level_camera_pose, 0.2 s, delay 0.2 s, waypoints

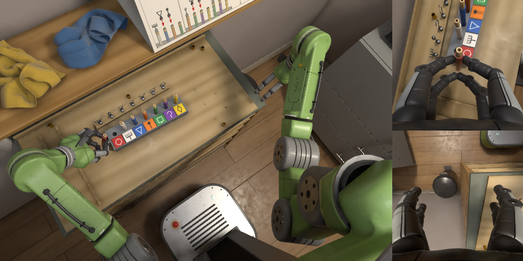R 360 819 411, 0 100 0, -83 0 -56, 126, tips 18 -74 147, 18 74 147, -18 74 147, -18 -74 147. L -240 782 173, 27 86 44, 70 14 -70, 9, tips 18 14 146, 18 -11 147, -18 -6 146, -18 5 146. Base. Camera 894, 8 96 27, 100 -8 0
R590705353500600500417500444126t500500500i500500500m500500500r500500500 L440696293527586544570514430009t500500500i500500500m500500500r500500500 B500500500

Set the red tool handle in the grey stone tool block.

L444696301550570551570502429000t500491496i502514494m500511495r500488495 B500501500
